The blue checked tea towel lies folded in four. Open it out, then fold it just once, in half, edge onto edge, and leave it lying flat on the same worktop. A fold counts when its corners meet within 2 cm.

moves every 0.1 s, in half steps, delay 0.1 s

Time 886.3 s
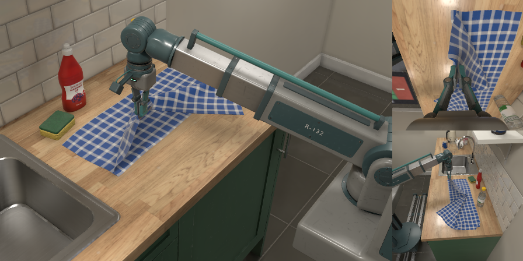C539 R473701520499600500416499554003e496651512

R604518403499546498500
R595528396499546498500
R585538391499548498500
R571548387500548500500
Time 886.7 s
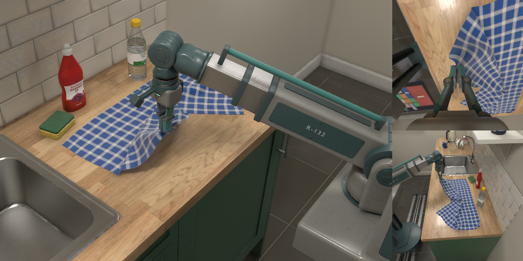C539 R490703506500600500431500573003e513653499

R557558386500550500500
R540572388500550500500
R524582394499550498500
R509590410497548500500
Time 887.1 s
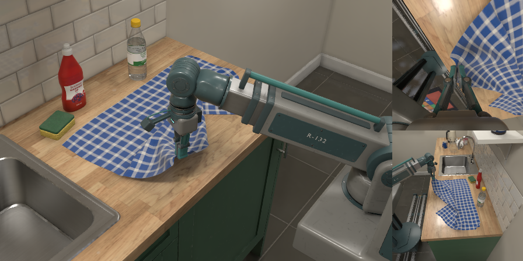C539 R500712488500600501453499588003e524661484

R498590428497542500500
R492582451498532501500
R492568470498522501500
R494546484
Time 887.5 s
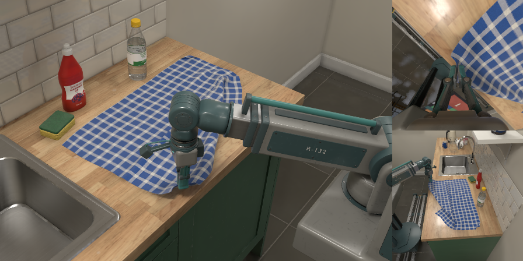C539 R501726476500600500474500597003e525672474

hold
R500510497500502500500
hold
hold
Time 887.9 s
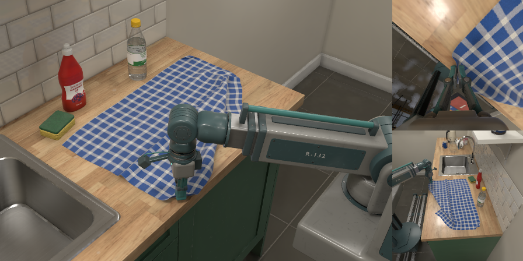C539 R500731474500600500479500598003e525677473

R500500500
hold
R500500500500500500535
hold
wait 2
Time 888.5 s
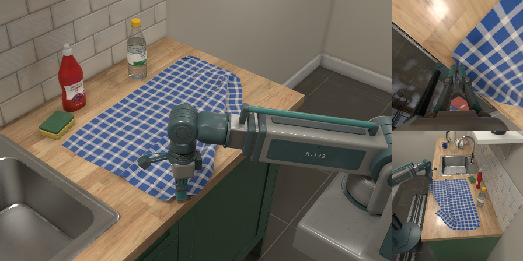C539 R500731474500600500479500598008e525677473

hold
hold
R500498500
R500486500
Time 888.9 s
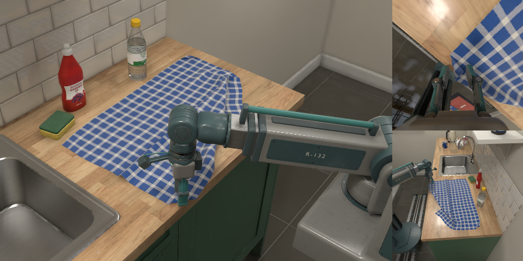C539 R500731474500600500479500598038e525677473

R500470500
R500452500
R500440503500502500497
R510442523500516500500
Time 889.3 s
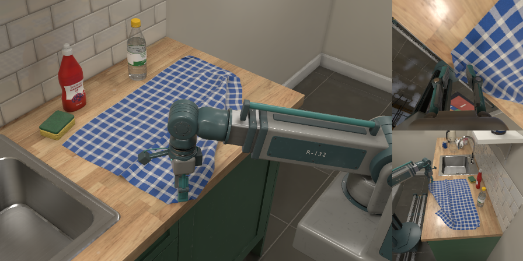C539 R500727474500600500479500598038e525674473

R522452550500536500494
R537464582500560500500
R548468607500578500496
R556474624500590500500
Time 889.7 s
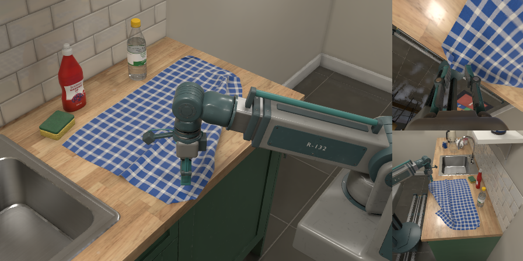C539 R503719481500600500499500600030e527668477

R555480630499594498496
R544488602500574497500
R526494563500546497500
R511498528
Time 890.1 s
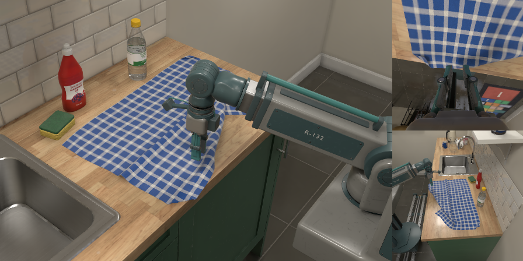C539 R511716500500600499543501590023e534665492

hold
hold
hold
hold
hold
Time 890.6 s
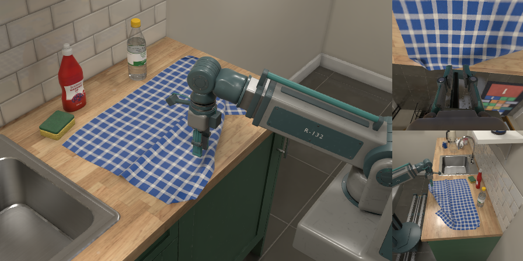C539 R512716502501600500548500588023e535665495

hold
R502500530501518502497
R507498563501538502495
R511498600501560502500
R513498621501574502497
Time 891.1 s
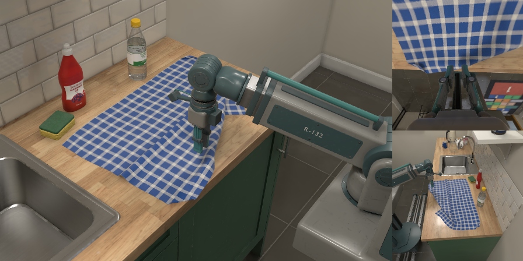C539 R512716507500600500557500582018e535665497

R515500636501582502500
R519500643500588500497
R523500645500590500500
R530500644500592500500
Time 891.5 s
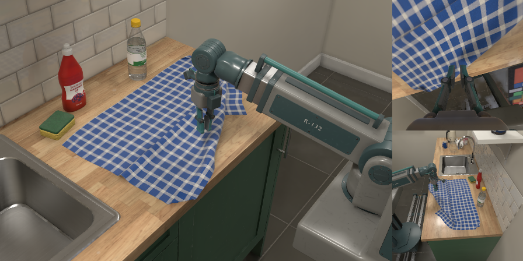C539 R515716527500600500586500551011e536664513

R548500636500592500500
R568502626502592499496
R589506616502592499500
R601512606502590499494
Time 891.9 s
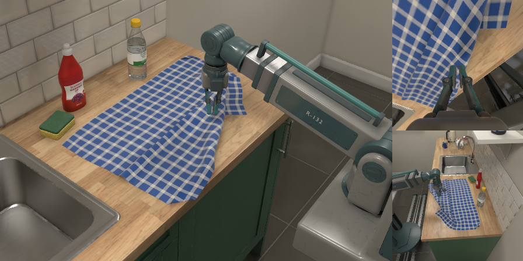C539 R522716548500600499600500504005e540664531

R606522596503586500500
R602528589502582499500
R591530577502572499500
R575528564500560500500
